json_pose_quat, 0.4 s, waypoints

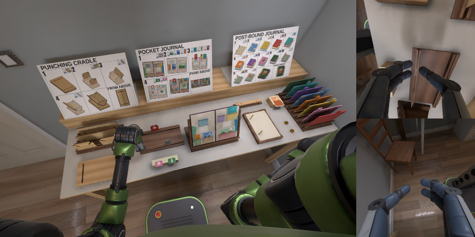R 59 -604 998, -71 -1 -71, 3 100 -4, 21, tips 0 -20 145, 12 18 147, -12 18 146. L 460 119 905, -8 -9 -99, 99 6 -9, 13, tips 0 16 145, 12 -15 146, -12 -15 146. Base. Camera 100 -14 1704, 52 -9 -85, -18 -98 0
{"right": {"position": [0.059, -0.604, 0.998], "rotation": [0.382, -0.020, -0.924, 0.012], "gripper": 0.021, "thumb": [0.000, -0.020, 0.145], "index": [0.012, 0.018, 0.147], "middle": [-0.012, 0.018, 0.146]}, "left": {"position": [0.460, 0.119, 0.905], "rotation": [0.002, 0.683, 0.728, -0.063], "gripper": 0.013, "thumb": [0.000, 0.016, 0.145], "index": [0.012, -0.015, 0.146], "middle": [-0.012, -0.015, 0.146]}, "base": [0.000, 0.000, 0.000]}

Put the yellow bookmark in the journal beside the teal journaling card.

{"right": {"position": [0.058, -0.603, 0.998], "rotation": [0.382, -0.015, -0.924, 0.013], "thumb": [0.000, -0.020, 0.146], "index": [0.012, 0.019, 0.147], "middle": [-0.012, 0.019, 0.146]}, "left": {"position": [0.460, 0.119, 0.896], "rotation": [0.004, 0.683, 0.728, -0.061], "thumb": [0.000, 0.015, 0.145]}, "base": [-0.001, 0.000, 0.000]}
